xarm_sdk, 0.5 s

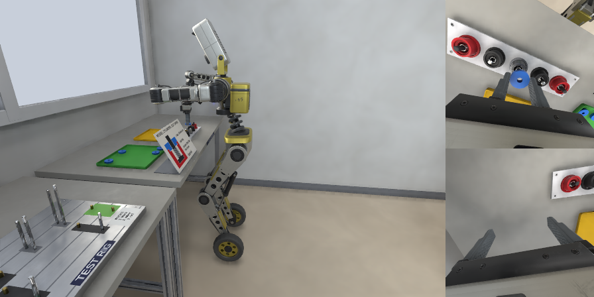R 336 -348 172, 0 0 -100, -9 100 0, 110. L 278 -39 90, 0 0 -100, -18 98 0, 39. Base. Camera -151 1414 449, 12 -93 -34, -99 -13 0
right.set_servo_cartesian([335.8, -347.8, 171.8, 180.0, -0.2, -175.0])
right.set_gripper_position(850)
left.set_servo_cartesian([277.9, -38.7, 90.4, 179.8, 0.0, -169.8])
left.set_gripper_position(299)
base.move(0.0, 0.0, 0.0)

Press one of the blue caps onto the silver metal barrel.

right.set_servo_cartesian([335.9, -347.7, 171.9, 179.9, -0.2, -175.0])
left.set_servo_cartesian([276.8, -42.2, 85.3, 179.9, 0.0, -170.0])
left.set_gripper_position(0)
